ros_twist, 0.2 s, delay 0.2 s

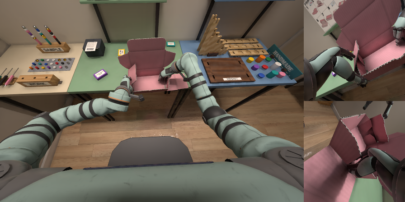R 551 -106 18, 28 -1 -96, -2 100 -1, 14, tips 12 32 103, 16 74 108, 3 43 106. L 448 92 89, 37 -13 -92, -92 -20 -34, 71, tips 12 2 104, 17 -81 105, 4 -81 105. Base. Camera 122 -3 546, 45 -3 -89, -4 -100 1

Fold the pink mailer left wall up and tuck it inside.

right_twist: {linear: {x: -0.002, y: 0.000, z: 0.001}, angular: {x: 0.00, y: 0.00, z: 0.00}}
right_gripper: {position: 0.000}
right_thumb: {thumb_x: 0.000, thumb_y: 0.000, thumb_z: 0.000}
right_index: {index_x: 0.000, index_y: 0.000, index_z: 0.000}
right_middle: {middle_x: 0.000, middle_y: 0.000, middle_z: 0.000}
left_twist: {linear: {x: 0.066, y: -0.018, z: -0.018}, angular: {x: 0.00, y: 0.00, z: 0.00}}
left_gripper: {position: 0.070}
left_thumb: {thumb_x: 0.000, thumb_y: 0.000, thumb_z: 0.000}
left_index: {index_x: 0.000, index_y: 0.000, index_z: 0.000}
left_middle: {middle_x: 0.000, middle_y: 0.000, middle_z: 0.000}
cmd_vel: {linear: {x: 0.000, y: 0.000}, angular: {z: 0.00}}
